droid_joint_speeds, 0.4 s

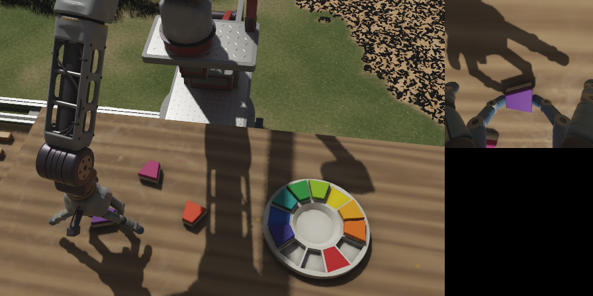R joints 9 48 88 0 44 79, 896 -103 868, 0 0 -100, 2 -100 0, 126, tips 18 -98 131, 18 104 128, -18 29 147, -18 -30 148. Torso joints 430. Camera 1249 227 1716, -57 -7 -82, -12 99 0

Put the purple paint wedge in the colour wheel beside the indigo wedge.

[0.00, -0.03, 0.00, 0.00, 0.03, 0.00, 0.00, 0.000, 0.000, 0.000, 0.000, 0.000, 0.000, 0.000, -0.003, -0.001, 0.000, 0.000, 0.000, 0.000]
